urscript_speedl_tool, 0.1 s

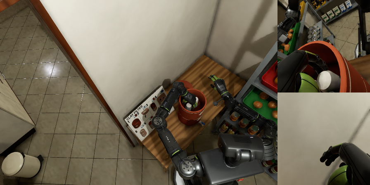R 400 1328 775, -30 58 76, -20 -82 54, 55, tips 15 12 125, 24 82 126, 6 82 125, -10 40 66, -21 39 60. L 212 1366 596, 0 100 0, -88 0 48, 46, tips 17 -16 124, 24 -78 126, 6 -77 125, -10 -42 56, -22 -42 51. Base. Camera 1645, -11 88 47, 99 13 0

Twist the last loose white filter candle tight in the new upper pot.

speedl(in_tool([0.000, 0.000, 0.000, 0.00, 0.00, 0.00]), a=5) # right
rq_move(108) # right
set_thumb([0.000, 0.000, 0.000]) # right
set_index([0.000, 0.000, 0.000]) # right
set_middle([0.000, 0.000, 0.000]) # right
set_ring([0.000, 0.000, 0.000]) # right
set_little([0.000, 0.000, 0.000]) # right
speedl(in_tool([0.004, -0.004, 0.002, 0.00, 0.02, -1.94]), a=5) # left
rq_move(106) # left
set_thumb([0.005, -0.011, 0.000]) # left
set_index([-0.001, 0.012, 0.000]) # left
set_middle([0.000, 0.015, 0.000]) # left
set_ring([0.000, 0.010, 0.001]) # left
set_little([0.000, 0.010, 0.011]) # left
set_base([0.000, 0.000, 0.00])
